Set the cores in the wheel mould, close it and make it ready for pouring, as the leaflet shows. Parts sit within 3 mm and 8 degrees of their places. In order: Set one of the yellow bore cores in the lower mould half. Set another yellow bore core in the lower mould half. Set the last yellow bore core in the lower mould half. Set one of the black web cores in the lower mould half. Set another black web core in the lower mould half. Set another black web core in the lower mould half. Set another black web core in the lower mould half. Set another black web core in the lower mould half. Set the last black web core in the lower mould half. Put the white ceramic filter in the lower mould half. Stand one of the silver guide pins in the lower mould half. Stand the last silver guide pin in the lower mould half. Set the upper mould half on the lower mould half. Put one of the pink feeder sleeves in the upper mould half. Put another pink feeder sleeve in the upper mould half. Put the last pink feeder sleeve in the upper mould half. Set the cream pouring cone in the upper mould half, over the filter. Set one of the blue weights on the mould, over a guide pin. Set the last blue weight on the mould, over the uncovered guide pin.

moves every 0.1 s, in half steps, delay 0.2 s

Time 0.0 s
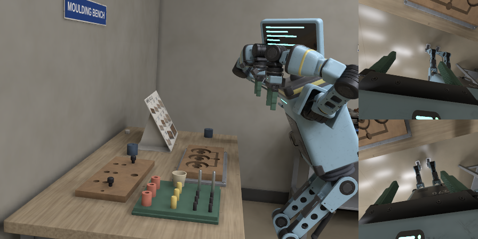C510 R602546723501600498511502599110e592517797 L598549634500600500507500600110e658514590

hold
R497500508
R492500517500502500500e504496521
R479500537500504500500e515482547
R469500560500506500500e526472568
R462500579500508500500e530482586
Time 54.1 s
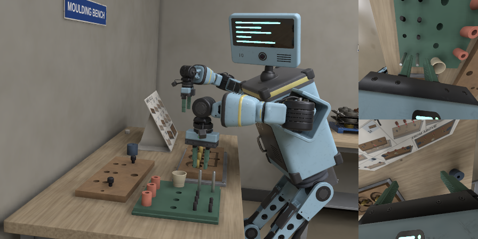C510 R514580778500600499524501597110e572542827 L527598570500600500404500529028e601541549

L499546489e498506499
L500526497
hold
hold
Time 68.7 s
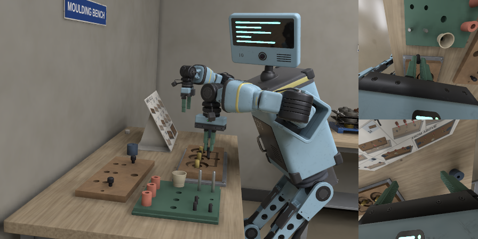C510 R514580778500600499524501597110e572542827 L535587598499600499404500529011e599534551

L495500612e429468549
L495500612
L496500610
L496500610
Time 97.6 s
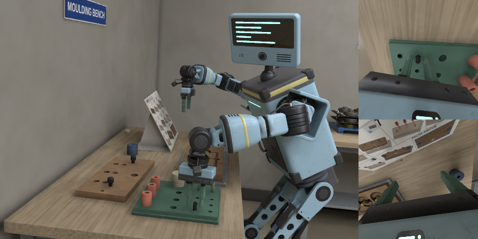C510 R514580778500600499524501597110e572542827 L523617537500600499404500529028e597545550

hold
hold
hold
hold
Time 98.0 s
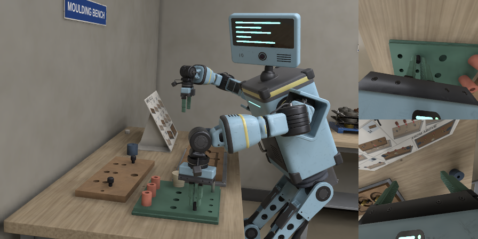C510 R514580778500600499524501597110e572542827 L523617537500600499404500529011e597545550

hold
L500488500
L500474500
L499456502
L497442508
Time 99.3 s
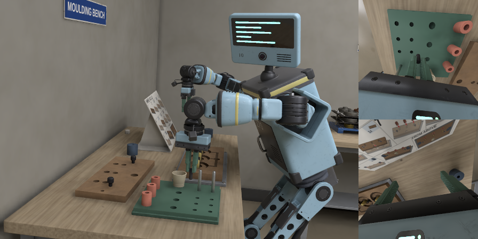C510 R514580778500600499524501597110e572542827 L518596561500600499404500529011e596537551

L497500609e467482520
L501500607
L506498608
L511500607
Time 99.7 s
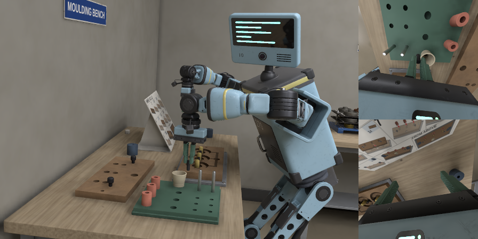C510 R514580778500600499524501597110e572542827 L517596584500600499404500529011e589534555

L515500605
L520500606e464480530
L524500607e464476533
L528502602
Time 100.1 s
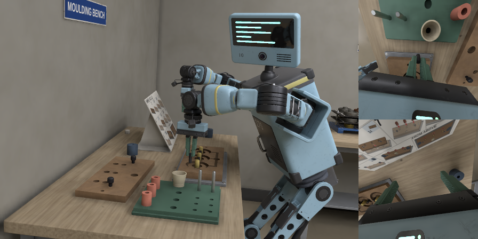C510 R514580778500600499524501597110e572542827 L519596608500600499404500529011e581531560

L527516593
L524534584
L516550558
L510558530
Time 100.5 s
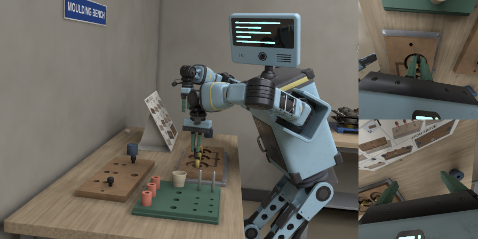C510 R514580779500600499524501597110e572542827 L525599629500600499404500529011e573528568

L504550511e488514506
L500532503
L498514499
hold
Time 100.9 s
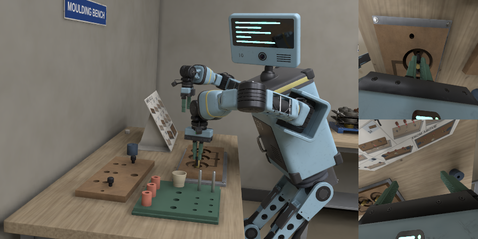C510 R514580778500600499524501597110e572542827 L527609635500600500404500529011e567531572

hold
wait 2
L500502500
L499506502
L499510502
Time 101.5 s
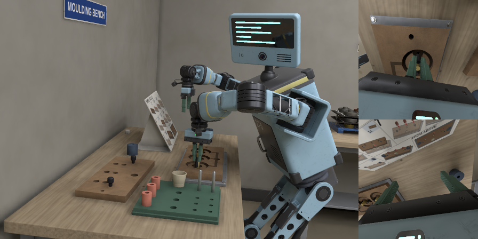C510 R514580778500600499524501597110e572542827 L527610635500600500404500529011e567532573

L500510500
L500510500
L500510500
L500512500
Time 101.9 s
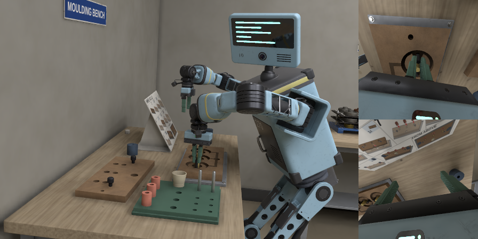C510 R514580778500600499524501597110e572542827 L527612635500600500404500529011e566533573

L500512500
L500510500
L500510500
L500510500
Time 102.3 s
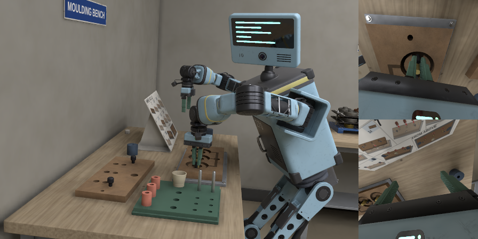C510 R514580778500600499524501597110e572542827 L527615635500600500404500529011e566534573

L500510500
L500508500
hold
hold
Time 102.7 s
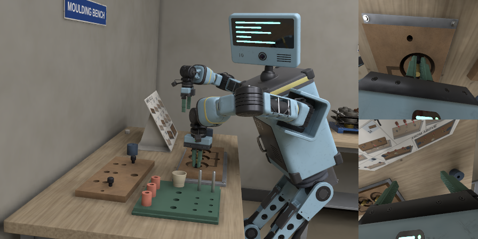C510 R514580778500600499524501597110e572542827 L527617635500600500404500529011e565535573

R500488500500500500460 L500500500500500500515
R500474500500500500460 L500500500500500500511
R497450500500500500460 L500490500
R497428500500502500465 L500478500
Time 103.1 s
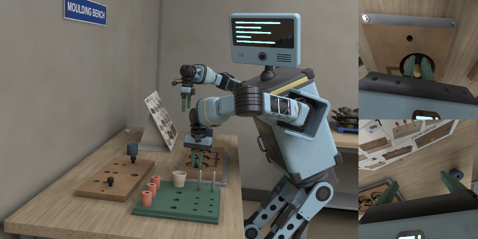C510 R514578778500600499524501597102e572542827 L527617635500600500404500529024e565535573

R490414500502510501500 L500458500
R482412501502516501500 L501442498
R470428502502522501500 L501422498e518460496
R465452503504528501500 L502410494e524458491
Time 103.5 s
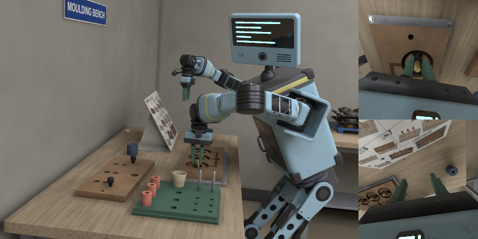C510 R513563779499600499529501596059e569538825 L527610635499600500404500529022e566533573

R459474504504534501500e475474476 L506404479e535462481
R456490504503536502500e479480479 L510412460e545470471
R458498503503536502500e479486481 L515428438e556480463
R458500503505536504500 L520448422e564496453
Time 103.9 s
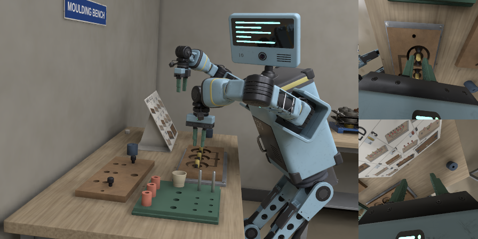C510 R505553779499600501549499587059e563531820 L528591632499600500404499529022e572525570

R455500503505536504500 L522470409e570508448
R458500503503536502500 L523488404
R458502503503534502500 L523498401
R456502504505534504500 L524500400
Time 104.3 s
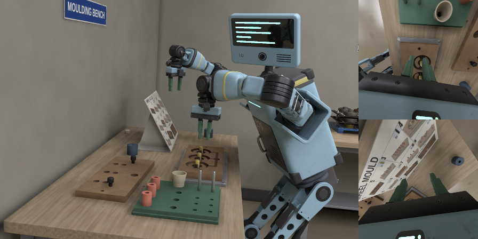C510 R495553780498600504571498571059e558529815 L532581614499600500404499529022e585524561

R456500504505536504500 L524502400
R458500503503536502500 L523502404e566528470
R458500503503536502500 L520500415
R458500506505536504500 L518500428
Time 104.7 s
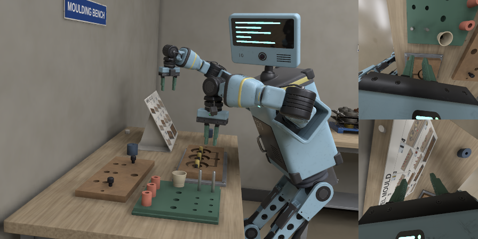C510 R486553781498600507587498549059e553527809 L537581593500600500404500529022e600531551

R456502504505534504500 L512502449
R458502503503534502500 L507500468
R462500504503532502500 L504500485
R468500503503528502500
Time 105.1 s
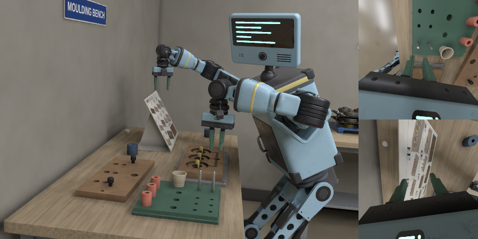C510 R477553782499600510597499525059e547525802 L540581579500600500404500529022e610536547

R476500502503520502500
R486500502502512501500 L499500502
R494500501
hold
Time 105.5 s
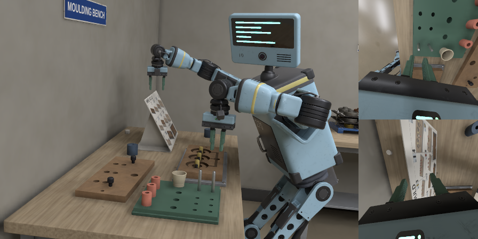C510 R470553782500599511600500506059e542524794 L541581578500600499404500529022e611537547

hold
hold
B499498501
B496495502
B494491504
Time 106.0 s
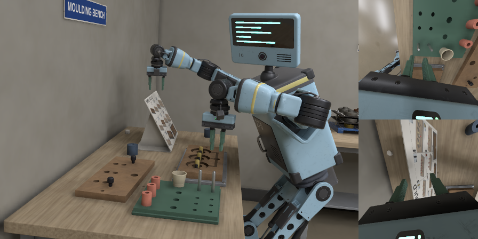C510 R470553782500599511600500505059e541524793 L541581578500600499404500529022e611537547

B491488505
R500500503 B489484506
B486481508
B484478509
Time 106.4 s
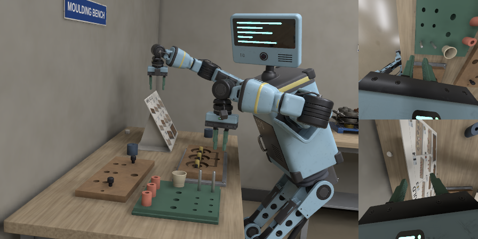C510 R471553785500599511600500506059e542524796 L544582581500600499404500527022e614537550

B482475510
B480472511
B479470513
B477468514
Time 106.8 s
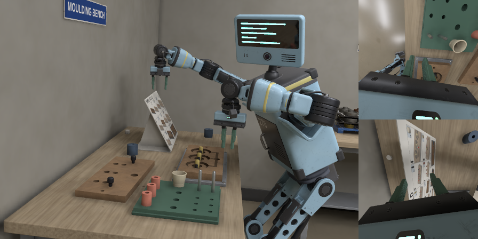C510 R474553791499599512600500509059e545524804 L553582590500600499403500525022e623537560

B476466515
B475464515
B474462515
B473461516
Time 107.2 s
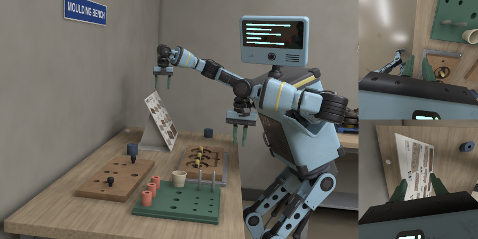C510 R478553800499599511599500513059e548524815 L566582602500600499402500521022e637537575

B472461516
B472461516
B472461516
B472461517
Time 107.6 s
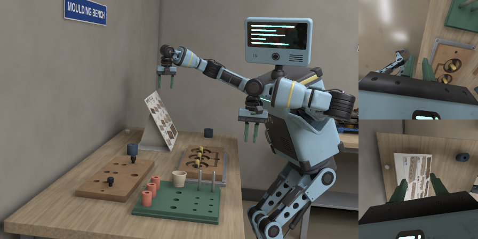C510 R482553811498599511598500518059e551524829 L579581617500600499401500516022e651537594

B473461516
B474462516
B475464515
B475466514
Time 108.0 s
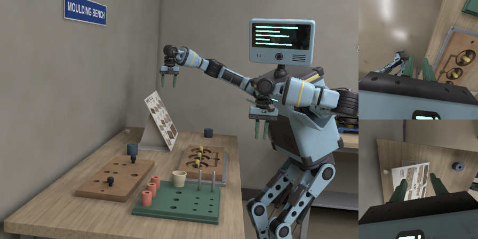C510 R486553822498599511597500523059e554524843 L592581633500600499401500511022e665537613

B476467513
B479469513
B481472512
B482475511
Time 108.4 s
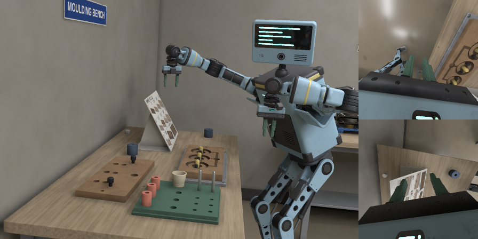C510 R489553832497599511596500527059e556524856 L603581648500600499400500507022e677537631

B484478509
B486481508
B488484506
B491487505
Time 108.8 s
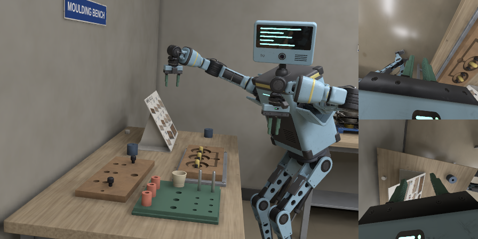C510 R491553839497599511595500530059e556524866 L610581658500600499400500504022e685537645

B494491504
B496495503
hold
B499496503
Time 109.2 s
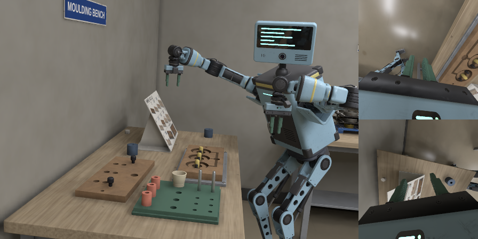C510 R491553842497599511595500531059e557524871 L613581664500600499400500502022e689537652

B498490508
B497482514
B495476518
B494471522
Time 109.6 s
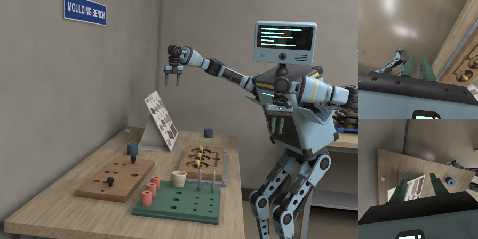C510 R490553841496599511594500533059e556524872 L615582665500600500400500500022e691537655

B494468525
B494466527
B494466527
B494467527
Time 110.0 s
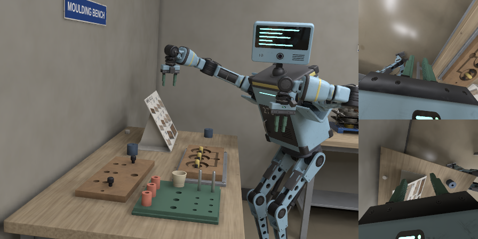C510 R485553842496599511592500539059e549524876 L622581674500600499400500494022e697537668

B494469525
B495473521
B496478517
B497484513
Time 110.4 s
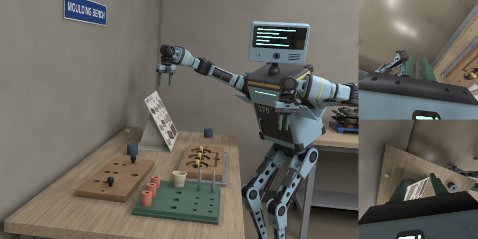C510 R478553841495599510588500547059e537524881 L628581686500600499401500485022e705537688

B498491508
hold
hold
B500499501
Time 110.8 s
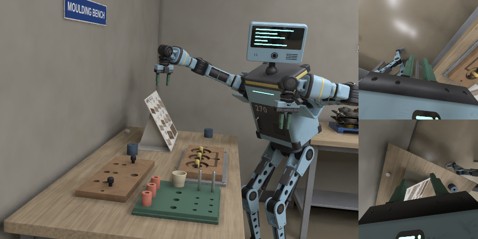C510 R475553841495599510587500549059e534524882 L630581690500600499402500483022e707537693

B499497502
B499496503
B499495503
B499494504
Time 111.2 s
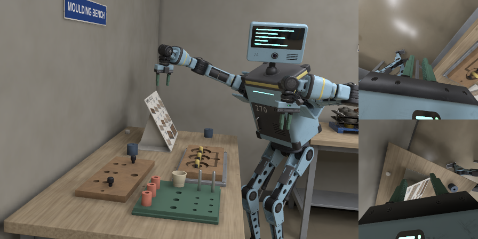C510 R475553840495599510587500550059e534524882 L631582690500600499402500482022e707537694

B499494505
B499494506
B498493506
B498492506
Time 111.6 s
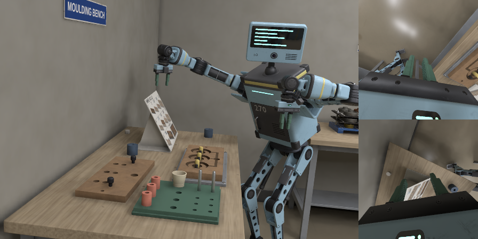C510 R474553840494599510586500551059e532524883 L632581691500600499402500481022e708537696

B498491507
B498491507
B498490508
B498490508
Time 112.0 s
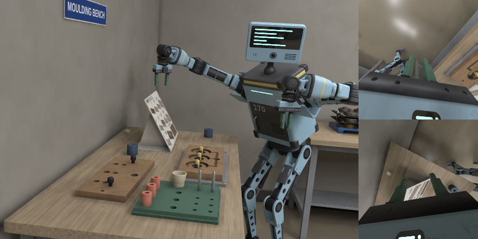C510 R473553840494599510585500553059e530524883 L633581694500600499402500479022e709537701

B498490508
B498490508
B498489508
B498489509
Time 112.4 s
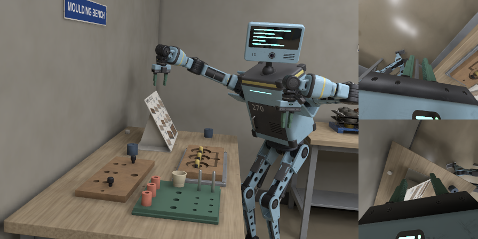C510 R471553839494599510584500555059e527524884 L635581698500600499403500477022e711537706

B498489509
B498490508
B498490508
B498490508
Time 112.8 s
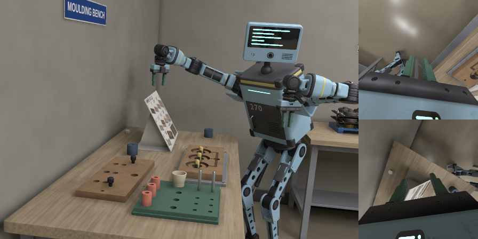C510 R469553839494599510582500557059e524524885 L636581701500600499403500474022e712537711

B498490508
B498491507
B498491507
B498492506
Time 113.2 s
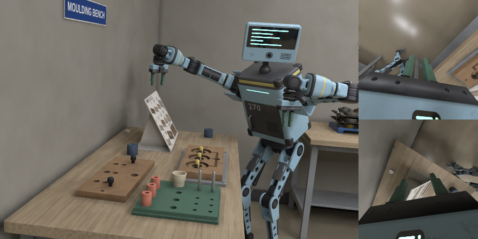C510 R467553838494599509581500559059e521524886 L638581705500600499404500472022e713537717

B498493506
B499493506
B499494505
B499495504
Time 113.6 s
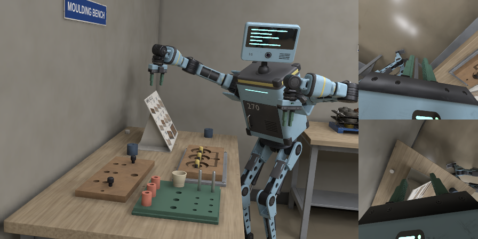C510 R466553838493599509580500560059e518524886 L639581708500600499405500470022e714537722

B499496503
B499496503
hold
B500498502
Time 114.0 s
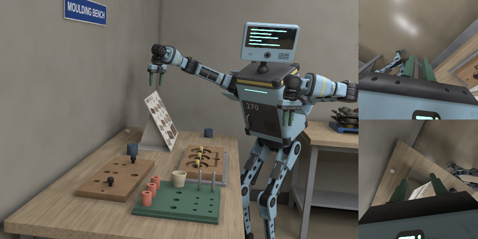C510 R465553837493599509579500561059e517524887 L639581709500600499405500469022e715537724

hold
hold
hold
hold
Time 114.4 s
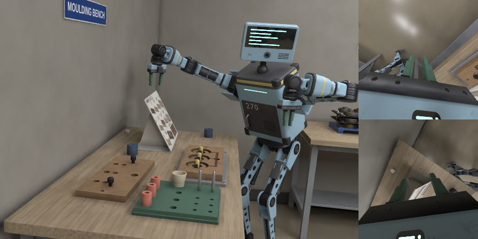C510 R464553837493599509579500562059e516524887 L639581710500600499405500469022e715537725

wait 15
R510500500
R526500502e501494526
R548498507e503488545
R567498508e505492556
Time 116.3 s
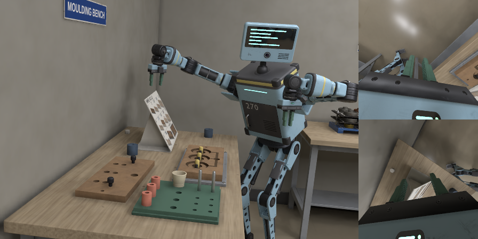C510 R466553837493599509579500562059e516524887 L639581710500600499405500469022e715537725

R575500510
R574500509
R557500508
R535498504
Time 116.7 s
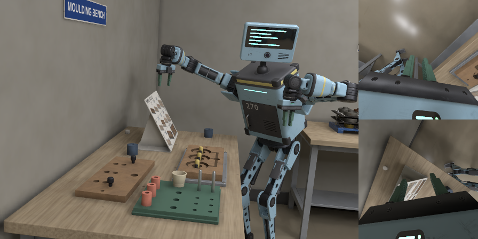C510 R480553839493599509579500562059e517523898 L640581710500600499405500469022e715537725

R517500501
hold
hold
hold
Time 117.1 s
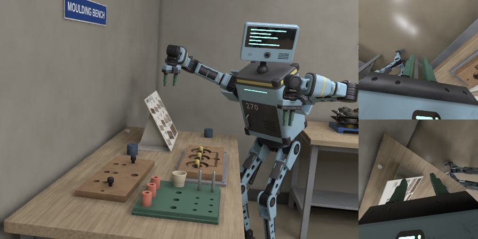C510 R487553839493599509579500561059e517523903 L640581710500600499405500469022e715537725

B499499495
B497496481
B495492463
B493489450
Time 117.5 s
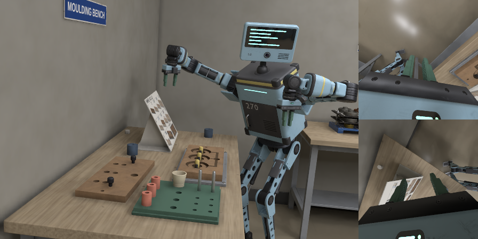C510 R487553841493599509580500561059e518523903 L638582710500600499405500470022e714537725

B492488447
B493490453
B495493468
B498497487
